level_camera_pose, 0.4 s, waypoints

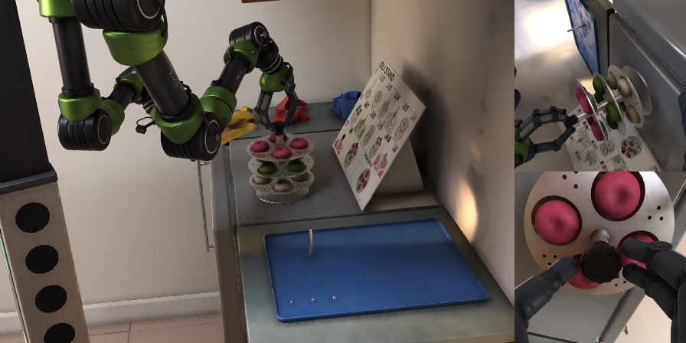R 12 655 1684, -1 100 -1, -86 -2 -50, 36, tips 0 -27 145, 12 25 147, -12 26 147. L -240 718 1757, 57 35 -74, 9 87 48, 126, tips 0 75 145, 12 -74 147, -12 -74 147. Base. Camera 1704, -3 42 91, 100 7 0
R503664671499600499414498450036t500500500i500500500m500500500 L440680689557535426509587548126t500500500i500500500m500500500 B500500500

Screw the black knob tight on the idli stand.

R503664671499600499414498450025t500505500i500495500m500494499
